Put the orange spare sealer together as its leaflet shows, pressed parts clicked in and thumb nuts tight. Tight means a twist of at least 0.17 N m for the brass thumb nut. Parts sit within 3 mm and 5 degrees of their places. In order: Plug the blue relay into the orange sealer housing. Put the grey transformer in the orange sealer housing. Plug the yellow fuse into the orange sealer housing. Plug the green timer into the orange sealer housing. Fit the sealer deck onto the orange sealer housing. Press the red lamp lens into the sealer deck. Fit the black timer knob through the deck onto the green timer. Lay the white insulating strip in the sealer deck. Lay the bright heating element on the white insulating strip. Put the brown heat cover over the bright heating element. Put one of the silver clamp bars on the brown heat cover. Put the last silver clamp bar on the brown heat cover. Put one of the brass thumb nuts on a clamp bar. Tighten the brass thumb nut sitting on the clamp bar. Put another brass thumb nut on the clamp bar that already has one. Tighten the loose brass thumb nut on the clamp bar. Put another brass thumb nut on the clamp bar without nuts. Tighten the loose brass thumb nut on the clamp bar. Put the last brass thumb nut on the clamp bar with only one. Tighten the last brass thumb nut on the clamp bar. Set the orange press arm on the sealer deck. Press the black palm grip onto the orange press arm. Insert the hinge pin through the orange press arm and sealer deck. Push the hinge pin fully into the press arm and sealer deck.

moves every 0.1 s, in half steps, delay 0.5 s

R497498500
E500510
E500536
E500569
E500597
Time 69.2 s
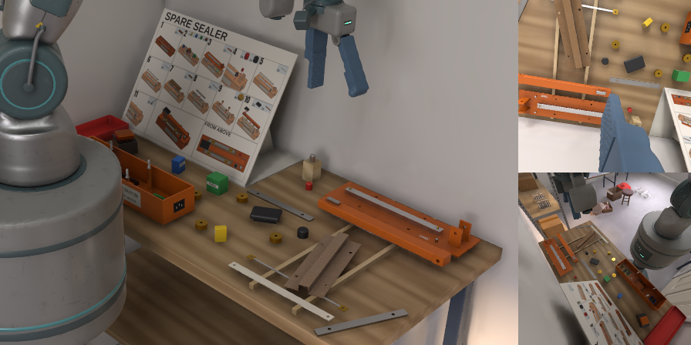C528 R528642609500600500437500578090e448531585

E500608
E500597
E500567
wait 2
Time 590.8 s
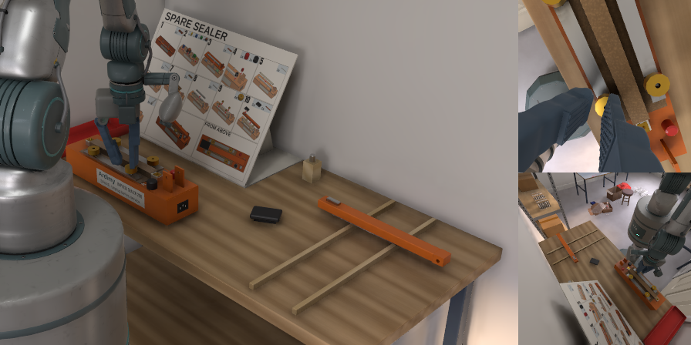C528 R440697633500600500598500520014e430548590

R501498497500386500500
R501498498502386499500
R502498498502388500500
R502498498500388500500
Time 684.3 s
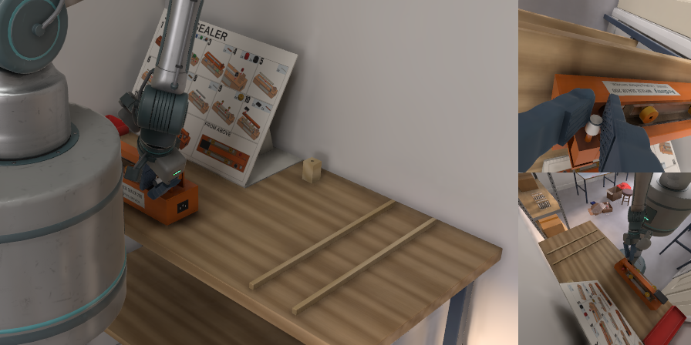C528 R451700616484585550433454558012e474552599

hold
hold
R500498500
R501496503
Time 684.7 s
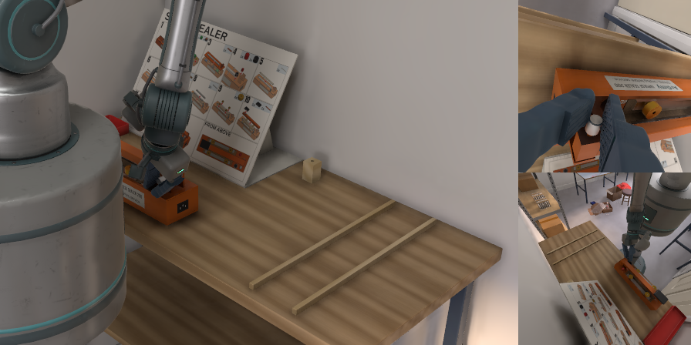C528 R453700618484585550433454558012e474551599

R503496503
R504498502
R504498502
R504498502
hold
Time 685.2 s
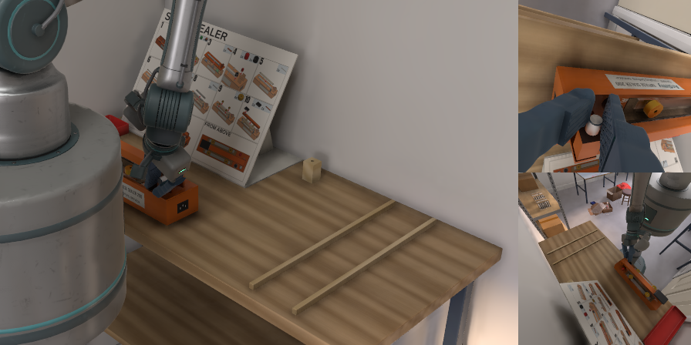C528 R453700618484585550433454558012e474551599

hold
R505498504
hold
R506498505
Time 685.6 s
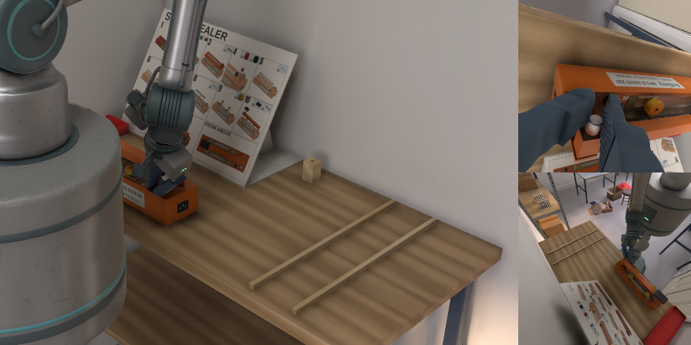C528 R454700619484585549433454558012e474551599

hold
R507498508
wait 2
R505498504
hold
R502498501
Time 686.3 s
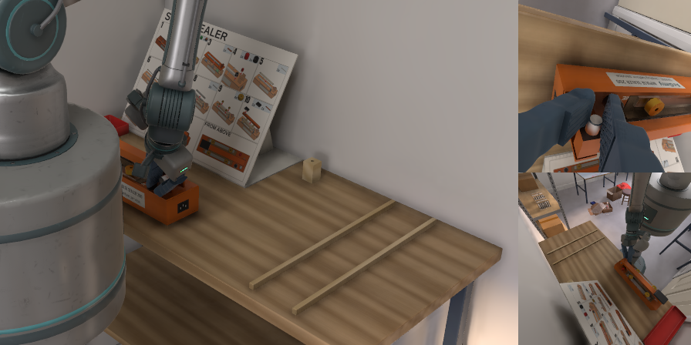C528 R454700619484586549433454558012e474551599

R500498500
R497498497
R494498493
R493498492
R492498490
hold
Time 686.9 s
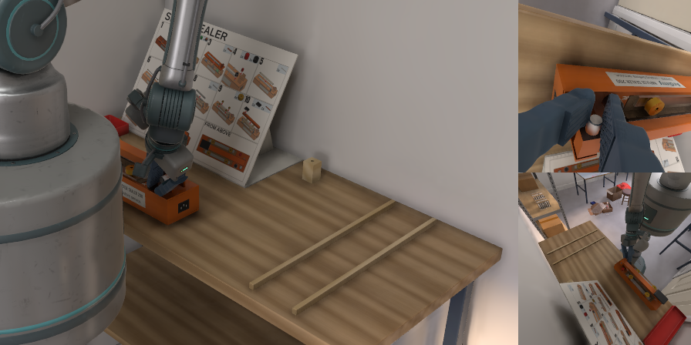C528 R454700619484585549433454558012e474551599

hold
hold
R502498501
R503498503
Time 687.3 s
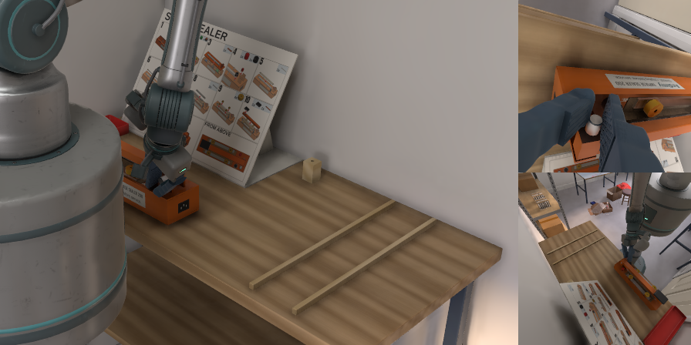C528 R453700618484585549433454558012e474551599

R505496504
hold
R502498501
hold
hold
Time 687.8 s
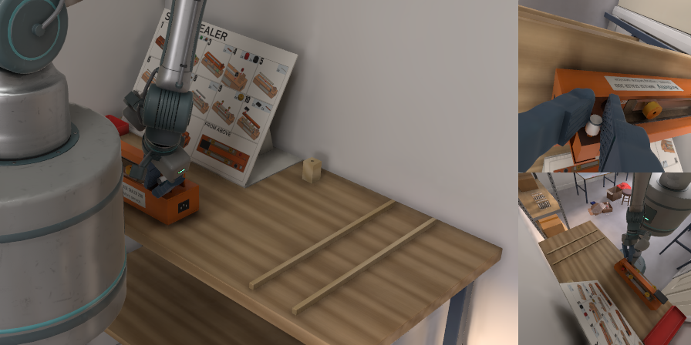C528 R453700618484585550433454558012e474552599

hold
R500498500
R502496501
R504496502
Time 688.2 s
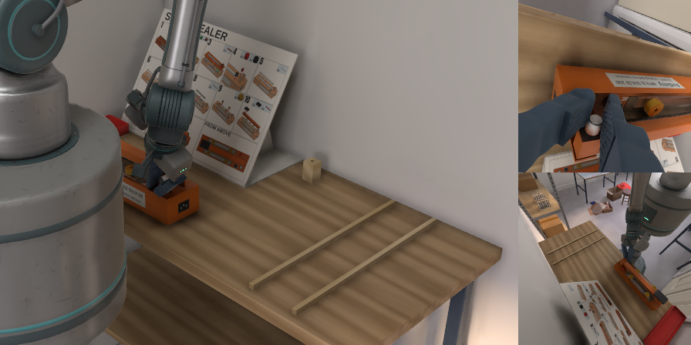C528 R454700619484585550433454558012e474551599

R505498504
R505498504
hold
hold
R504498502
